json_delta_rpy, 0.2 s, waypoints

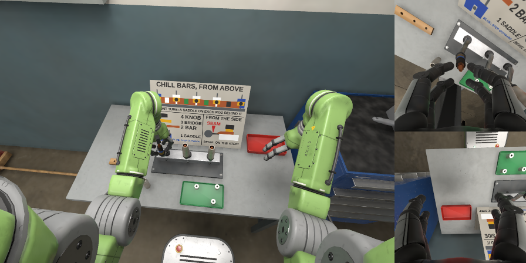R 439 -292 1042, 0 0 -100, 0 100 0, 126, tips 18 -74 147, 18 74 147, -18 74 147, -18 -74 147. L 462 191 982, -1 0 -100, 49 -87 0, 24, tips 18 20 147, 18 -20 147, -18 -20 147, -18 20 146. Base. Head 5 55. Camera 105 6 1631, 57 5 -82, 9 -100 0

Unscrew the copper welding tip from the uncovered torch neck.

{"right": {"position": {"x": 0.1, "y": 0.0, "z": -0.1}}, "left": {"position": {"x": 0.0, "y": 1.8, "z": 0.0}, "rotation": {"roll": 0.0, "pitch": 0.1, "yaw": -5.6}, "thumb": {"thumb_x": 0.0, "thumb_y": 0.0, "thumb_z": 0.1}, "index": {"index_x": 0.0, "index_y": -0.5, "index_z": 0.2}, "middle": {"middle_x": 0.0, "middle_y": 0.6, "middle_z": -0.1}, "ring": {"ring_x": 0.0, "ring_y": -0.4, "ring_z": 0.0}}, "base": {"forward": 0.0, "left": 0.1, "turn_left": 0.0}, "head": {"pan": 0.1, "tilt": 0.0}}
